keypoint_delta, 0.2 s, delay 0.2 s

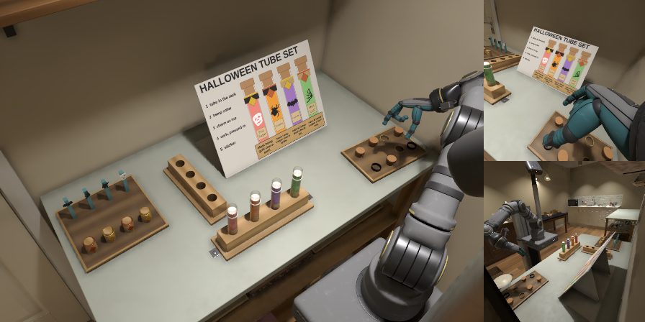R 433 774 831, -39 87 -31, -62 0 78, 43, tips 13 0 105, 13 75 107, 5 37 63. Base. Camera 960, 0 74 67, 100 0 0

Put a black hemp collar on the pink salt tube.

R499607493492501509507501489t500511500i500494499m500500501 B500500500
